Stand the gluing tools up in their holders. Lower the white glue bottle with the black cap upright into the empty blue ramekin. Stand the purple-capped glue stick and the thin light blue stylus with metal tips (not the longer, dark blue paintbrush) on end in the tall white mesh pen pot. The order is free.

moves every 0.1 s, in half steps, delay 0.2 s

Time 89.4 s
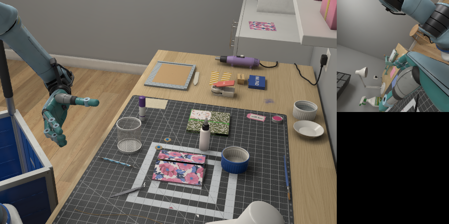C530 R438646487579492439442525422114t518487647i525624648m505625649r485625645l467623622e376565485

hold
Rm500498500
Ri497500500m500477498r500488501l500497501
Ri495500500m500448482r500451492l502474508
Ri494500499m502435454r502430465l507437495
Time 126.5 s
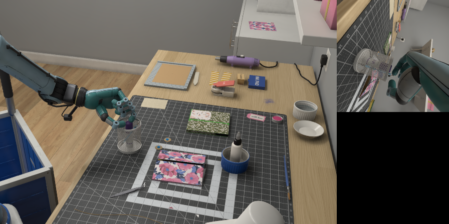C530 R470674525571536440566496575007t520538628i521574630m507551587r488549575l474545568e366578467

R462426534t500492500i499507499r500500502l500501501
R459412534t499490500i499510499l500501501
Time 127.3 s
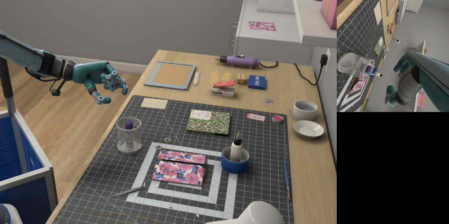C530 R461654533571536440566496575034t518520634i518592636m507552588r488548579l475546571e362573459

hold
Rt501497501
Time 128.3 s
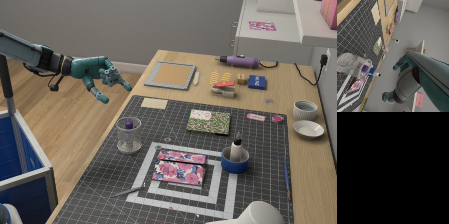C530 R460652533571536440566496575054t518507648i518605649m507552588r488548579l474546571e361573458

hold
hold
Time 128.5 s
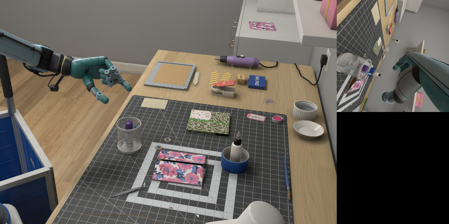C530 R460652533571536440566496575054t518507648i518605649m507552588r488548579l474546571e361573458

hold
hold
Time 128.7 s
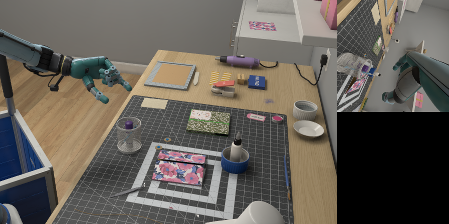C530 R460652533571536440566496575054t518507648i518605649m507552588r488548579l474546571e361573458

done
